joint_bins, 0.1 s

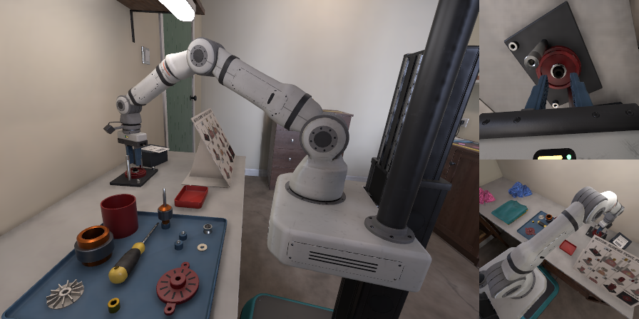R joints 10 58 64 0 58 -88, 741 -127 850, 0 0 -100, 98 -22 0, 32. Torso joints 484. Base. Camera 156 613 1164, 19 -93 -31, -97 -22 6

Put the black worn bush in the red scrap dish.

128 129 128 128 128 128 74 128 128 128 128
